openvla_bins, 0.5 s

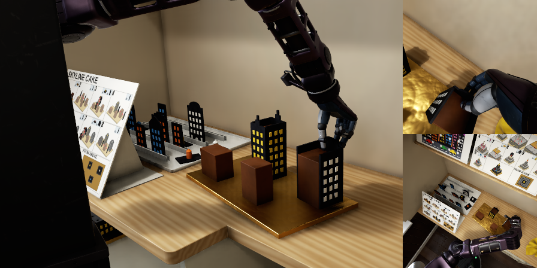R 279 24 994, -11 98 18, 89 1 46, 16, tips 13 25 105, 20 54 105, 5 54 105, -8 34 54, -18 33 49. Base. Camera 486, -8 -95 -31

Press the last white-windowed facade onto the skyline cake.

128 128 128 128 128 128 76 128 125 128 128 131 128 128 131 128 128 127 129 127 128 129 128 128 128
